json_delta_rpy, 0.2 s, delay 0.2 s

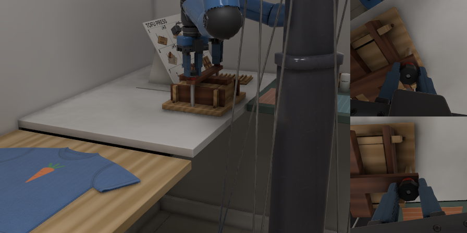R 401 37 140, 0 0 -100, 80 -60 0, 34. L 244 197 140, 0 0 -100, -14 99 0, 31. Base. Camera -1214 757 506, 90 -31 -32, -33 -94 -1

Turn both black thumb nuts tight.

{"right": {"grip": 0.44}, "left": {"grip": 0.44}}
